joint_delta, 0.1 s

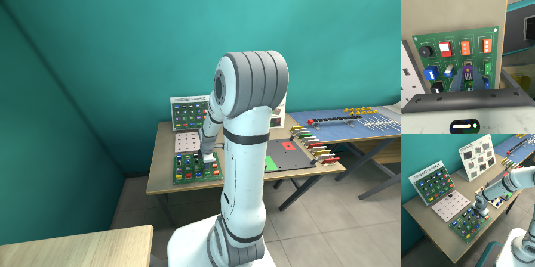R joints 5 14 136 0 30 96, 410 -28 854, 0 0 -100, -98 18 0, 19. Torso joints 431. Camera 4 126 1470, 71 -21 -67, -29 -96 0

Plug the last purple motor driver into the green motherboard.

R500505501500494500481
